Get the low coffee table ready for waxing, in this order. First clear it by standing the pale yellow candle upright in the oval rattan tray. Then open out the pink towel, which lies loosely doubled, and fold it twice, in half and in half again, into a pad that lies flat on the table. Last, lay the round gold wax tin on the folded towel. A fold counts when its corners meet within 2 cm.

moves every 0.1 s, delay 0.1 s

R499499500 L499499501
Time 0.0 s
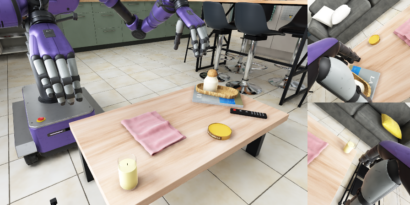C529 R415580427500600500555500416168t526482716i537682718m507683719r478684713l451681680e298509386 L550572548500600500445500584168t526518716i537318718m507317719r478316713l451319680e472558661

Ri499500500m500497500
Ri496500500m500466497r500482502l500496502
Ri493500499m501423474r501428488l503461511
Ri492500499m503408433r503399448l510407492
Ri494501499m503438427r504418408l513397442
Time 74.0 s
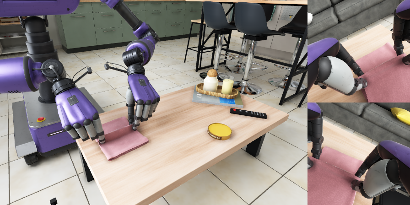C529 R440636420525597506554491416000t529568716i528600718m512578609r482575598l461573589e284562414 L476635443484597480446509584000t528437718i530406720m512422611r482427599l462427589e491565608

R502475498487500491500t500511497 L501477499486500491500
R502474498486500491500t499511497i502487496 L501475498486500491500
R502475498486500491500 L501475498486500491500
R503475496486500491500i502486496e497503502 L503474495486500491500
R504473493486500491500t499511496i502485495e498501500 L504474493485500491500
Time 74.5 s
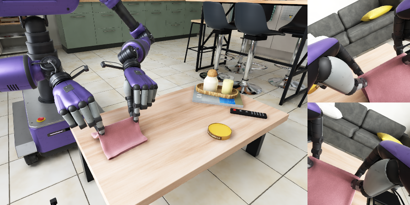C529 R442622417540590482550463422000t529570716i528601719m512578609r482575598l461573589e280564415 L478622440499590457450537578000t528436718i530405721m511421610r482425598l461427589e483569620

R507472490486500491500 L506473490485500491500
R508472488486500491500 L507473488485500491500
R510472486486500490500e503498499 L510472486485499490500e467522496
R511472483486499490500 L510473484485499491500e464524491
R515475477488499492500 L514475478487499492500t500480494e466523480
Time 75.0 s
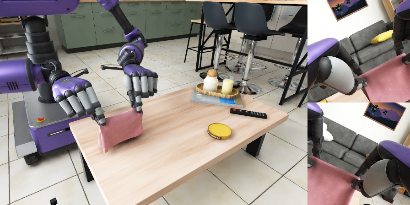C529 R447607409554575461542436435000t529570715i528601719m512578609r482575598l461573589e279564415 L483606433512575435459563566000t528435718i529405721m511421610r482425598l461427589e470577626

R517482474491500494500 L517482474489499494500
R511503483495500496500 L511503483493499496500
R500527499498500498500e502510510 L501527500
R489535516e497516515 L490536517
R482531528e493518518 L483531527
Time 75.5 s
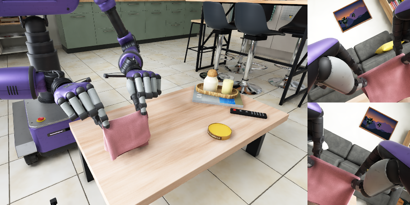C529 R452606401558567454538427443000t528570715i528601719m512578609r482575598l461573589e282563415 L488605425517567427464573558000t528435718i529404721m511421610r482425598l461427589e456585620

R477524535e490518519 L478524534
R476522537e490516518 L476522536
R476524537e491516518 L476524536
R477524535e492515518 L477525535
R479525533e492514518 L479526532
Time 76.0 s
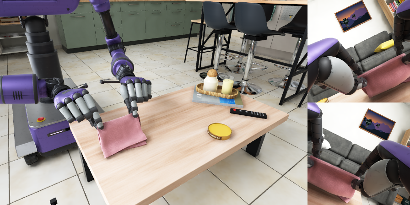C529 R440621420559565453536426443000t528570715i528601719m512578609r482575598l461573589e275572424 L476620444518565426464574557000t528435718i529404721m511421610r482425598l461427589e427591634

R481523530e494512517 L481524529
R483521526e495511515 L483521526
R485519522e496509513 L485519522
R488516518e497507511 L488516518
R490513515e498506509 L491513514
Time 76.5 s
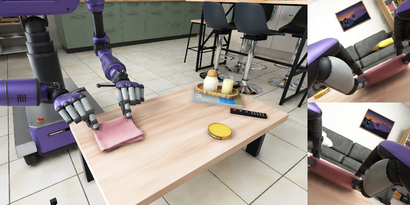C529 R431632434559565453536426443000t528570715i528601719m512578609r482575598l461573589e271579432 L467632458518565426464574556000t528435718i529404721m511421610r482425598l461427589e397590640

R493509511e499504506 L493510511
R495507508e500503504 L495507507
R497503505 L497503504
hold
hold
